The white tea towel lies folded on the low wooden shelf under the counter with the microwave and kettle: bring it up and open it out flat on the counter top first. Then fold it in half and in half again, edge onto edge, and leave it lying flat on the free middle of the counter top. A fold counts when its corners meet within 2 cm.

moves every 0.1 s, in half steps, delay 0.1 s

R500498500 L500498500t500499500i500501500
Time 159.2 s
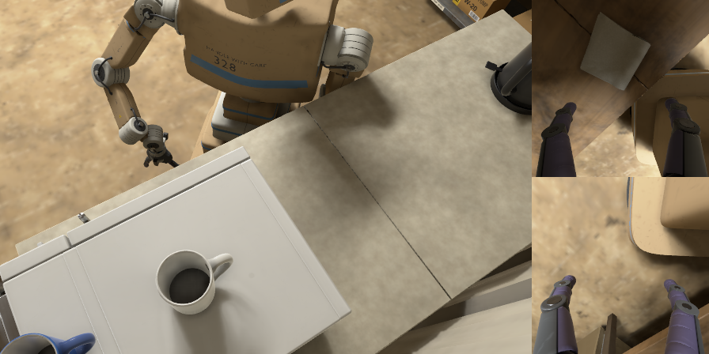C564 R423863429500600500597500476126t500426646i500574647e391770469 L568853394500600500403500524126t500575646i500426647e573785461

L502516498492500502500t500488500i500512500
L506546496478500505500i500512500
L508566496468500509500t500489500i500511500
L508570496464500508500t500493500i500511500
L508572496464500508500t500494500i500511500
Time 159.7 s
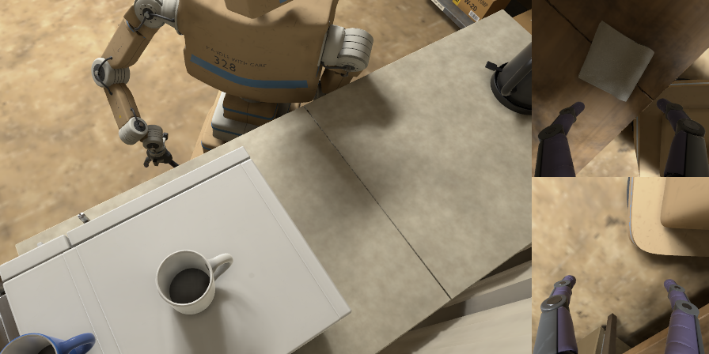C564 R423863429500600500597500476126t500426646i500574647e391770469 L569862393497599487403500524107t500562646i500438647e569784465

L506572494464500508500t500495500i500511500e502498508
L506572494464500508500t500494500i500511500
L508572494464500508500t500493500i500511500
L506552496472500507500t500492500i500511500
Lt500492500i500512500
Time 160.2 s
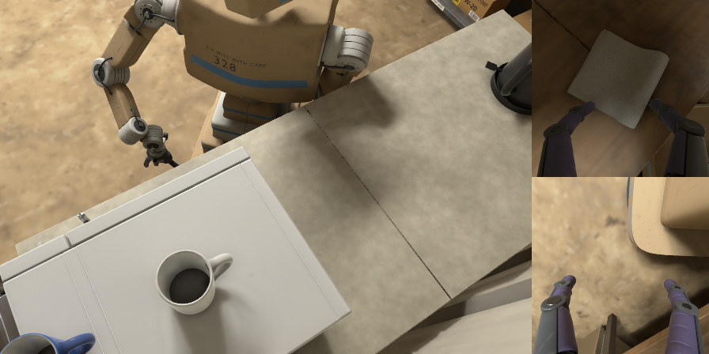C564 R423863429500600500597500476126t500426646i500574647e391770469 L570883390489589455403500524078t500551646i500456647e569784466

L502502502496500502500t500492500i500512500
Lt500492500i500512500
Lt500493500i500505500
Lt500489500i500505500
Lt500488500
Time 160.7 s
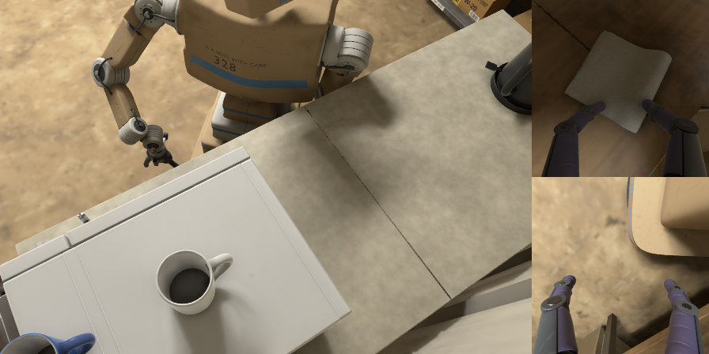C564 R423863429500600500597500476126t500426646i500574647e391770469 L571884390488587452403500524052t500540647i500471647e570785465

Lt500499499i500504499
L500496500t500493498i500513496
Lt500498500i500501500
Lt500491499i500508498
Lt500498501i500494502
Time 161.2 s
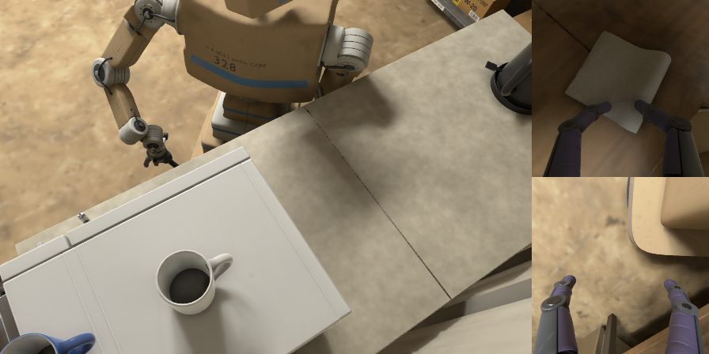C564 R423863429500600500597500476126t500426646i500574647e391770469 L571884390488587452403500524033t500528646i500478646e570785465

hold
L500500500i500494501
L500510500
L502520500
L502520502
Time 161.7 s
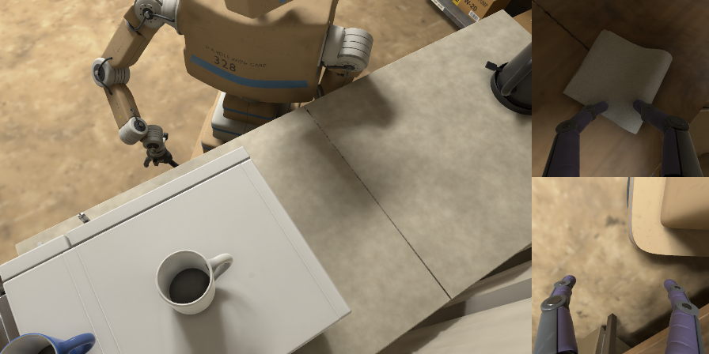C564 R423863429500600500597500476126t500426646i500574647e391770469 L570886390488587452403500524036t500527646i500474646e570785464

L502514500
L500512502
L500512502
L502512502t500501500
hold
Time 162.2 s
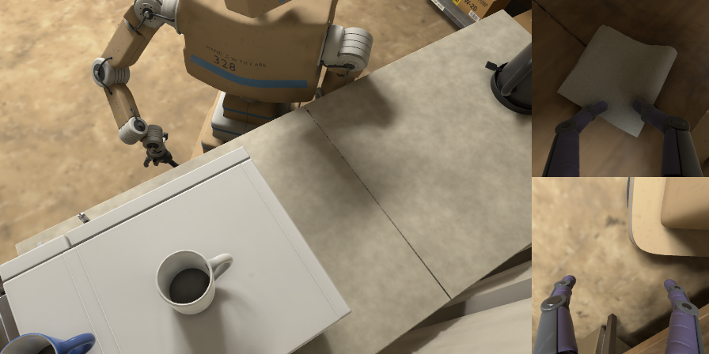C564 R423863429500600500597500476126t500426646i500574647e392770469 L570888390487586451403499524035t500526645i500474646e572785461

R502496500
Li500501500
Lt500497500i500506499
L502506502t500494499i500511497
Lt500493499i500512497
L502506502i500508498
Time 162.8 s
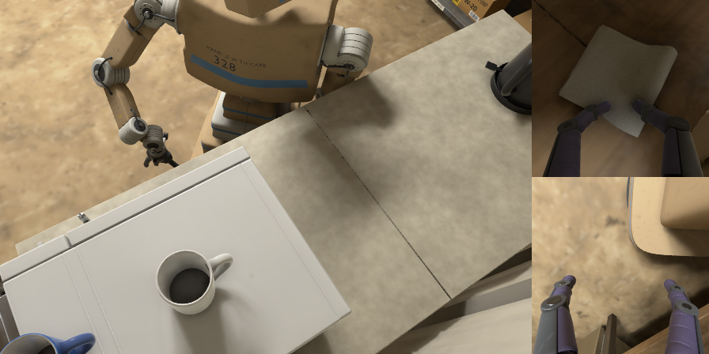C564 R423863429500600500597500476126t500426646i500574647e392770469 L570888390487586452403499524027t500524644i500481644e572785460

Lt500496500i500502500
Lt500498501i500498502
Lt500499501i500496502
Lt500500501i500496502
Lt500499501
Lt500500501i500497501
Le512500499
Le528500499
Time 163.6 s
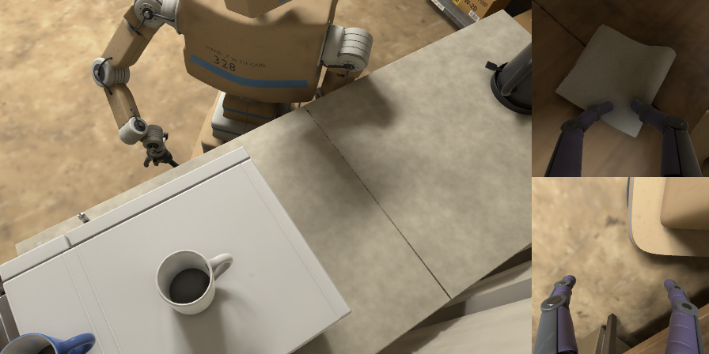C564 R423863429500600500597500476126t500426646i500574647e392770469 L570888390487586452403499524024t500522645i500482646e572785460

L504506502e538498498
Le540498496
Li500497501e540498492
Le539496488
L503506514500494498500
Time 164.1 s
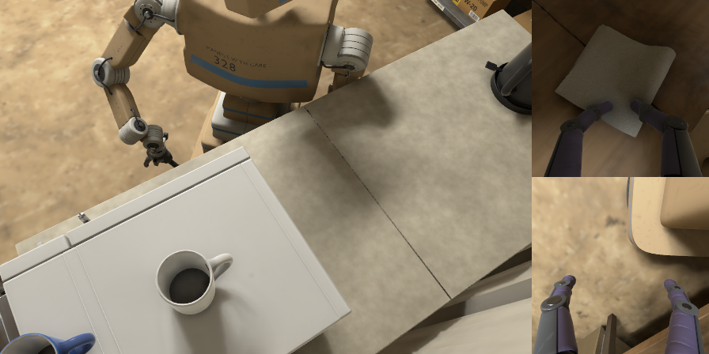C564 R423863429500600500597500476126t500426646i500574647e391770469 L570888390487587452403499524024t500522645i500481646e581785461

L500500500500500500500
hold
hold
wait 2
L498506508502498498500
L497512516504498496500
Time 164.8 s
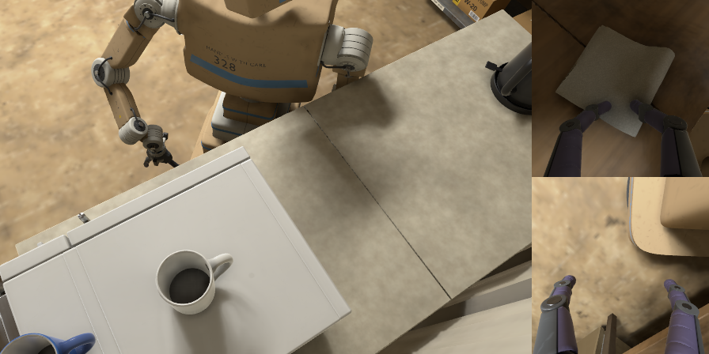C564 R423863429500600500597500476126t500426646i500574647e391770469 L570888390487586452403499524026t500522645i500479646e583785461

L499512530504492496500
L500510546504486496500
L500510554506484498500
L500510552506486498500
L500510536504490498500
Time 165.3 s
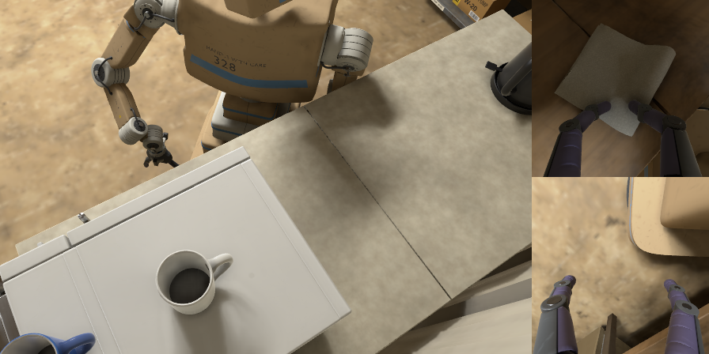C564 R423863429500600500597500476126t500426646i500574647e392770469 L570888396492587452401499516024t500520644i500479646e579784466

L501510520
hold
hold
hold
L501510526504492498500
L502510540504484498500
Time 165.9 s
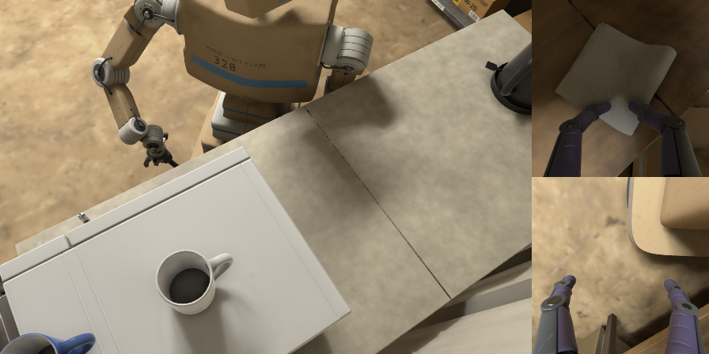C564 R423863429500600500597500476126t500426646i500574647e391770469 L570888399494588452401499512024t500520644i500479646e578783469

L502510548502482498500
L502510544502482498500
L502510546504480498500
L502506542504482498500
L503482528502488498500
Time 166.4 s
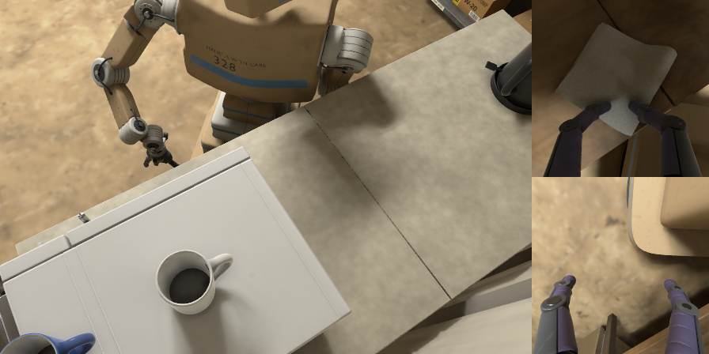C564 R423863429500600500597500476126t500426646i500574647e392770469 L570888408502588452400499496024t500520644i500479646e572781475

L506460504502496498500
L506466464500506500500t500506501i500495500
L507488438500514500500
L509498424500516500500e532522447
L509500428500516500500t500501500
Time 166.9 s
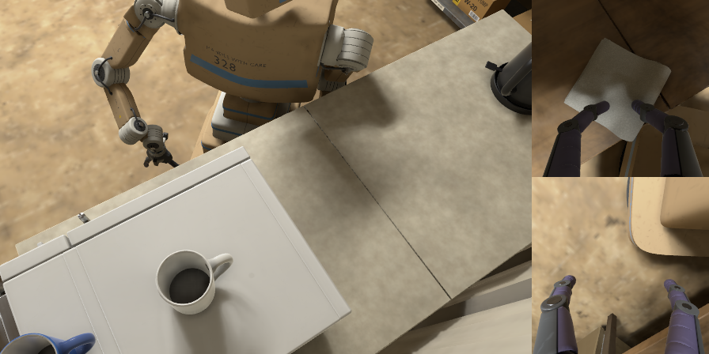C564 R423863429500600500597500476126t500426646i500574647e391770469 L571883407503588453400500494031t500525646i500477647e573781477

L506498458
L503498486
hold
hold
L500512500
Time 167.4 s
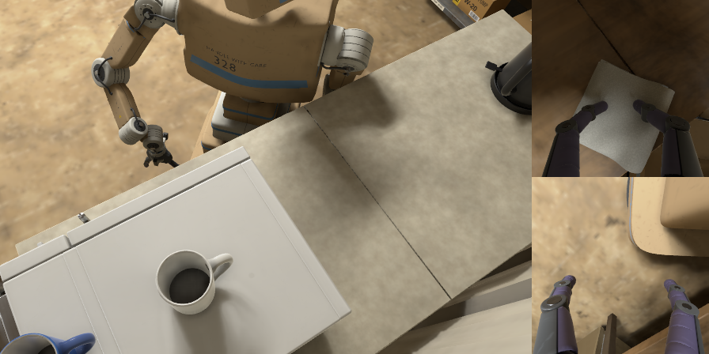C564 R423863429500600500597500476126t500426646i500574647e391770469 L572883395499588453400500503036t500527646i500474647e577783470

L500524500
L502524502
L502516502
L500512502
L500510500
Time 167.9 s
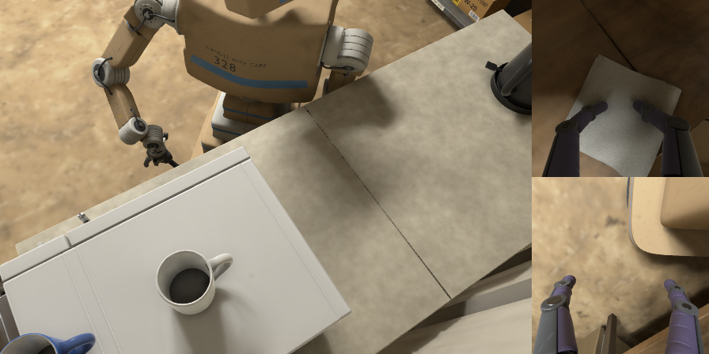C564 R423863429500600500597500476126t500426646i500574647e391770469 L572888395499588453400500503036t500527646i500474647e576784466

L500508500
hold
Li500501501
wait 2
L501508520500490500500t500501501
L500508538500480500500
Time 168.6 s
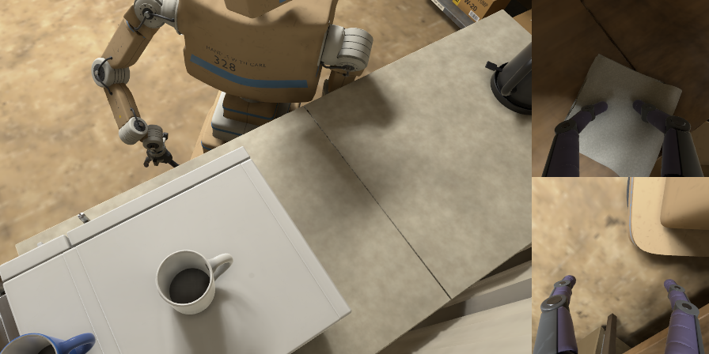C564 R423863429500600500597500476126t500426646i500574647e391770469 L572888395499588453400500503036t500526645i500474646e576784465

L500508550502474500500
L500508554504474500500
L499508556504474500500t500500501
L500504550502478500500i500498502
L503484530502496498500
